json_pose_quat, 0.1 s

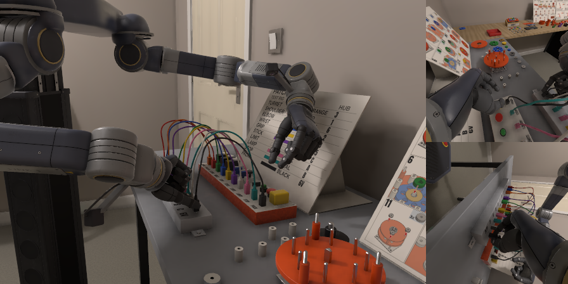R 387 -163 55, 64 45 -62, -58 82 0, 0, tips 15 38 124, 16 59 125, 7 45 63, -10 43 56, -22 42 51. L 547 -68 127, -47 -33 -82, -57 82 0, 10, tips 15 -29 124, 16 -65 125, 6 -43 74, -10 -40 66, -22 -39 59. Base. Camera 577 -738 316, -24 94 -22, 97 25 0
{"right": {"position": [0.387, -0.163, 0.055], "rotation": [0.413, -0.272, 0.859, 0.133], "gripper": 0.000, "thumb": [0.015, 0.038, 0.124], "index": [0.016, 0.059, 0.125], "middle": [0.007, 0.045, 0.063], "ring": [-0.010, 0.043, 0.056], "little": [-0.022, 0.042, 0.051]}, "left": {"position": [0.547, -0.068, 0.127], "rotation": [0.285, 0.287, -0.910, 0.091], "gripper": 0.010, "thumb": [0.015, -0.029, 0.124], "index": [0.016, -0.065, 0.125], "middle": [0.006, -0.043, 0.074], "ring": [-0.010, -0.040, 0.066], "little": [-0.022, -0.039, 0.059]}, "base": [0.000, 0.000, 0.000]}

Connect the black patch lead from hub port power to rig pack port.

{"right": {"position": [0.389, -0.165, 0.048], "rotation": [0.411, -0.272, 0.860, 0.129], "thumb": [0.019, 0.060, 0.115], "index": [0.020, 0.035, 0.114], "ring": [-0.011, 0.044, 0.055], "little": [-0.021, 0.041, 0.051]}, "left": {"position": [0.548, -0.068, 0.127], "index": [0.016, -0.064, 0.125], "middle": [0.006, -0.044, 0.074], "ring": [-0.010, -0.040, 0.065]}}
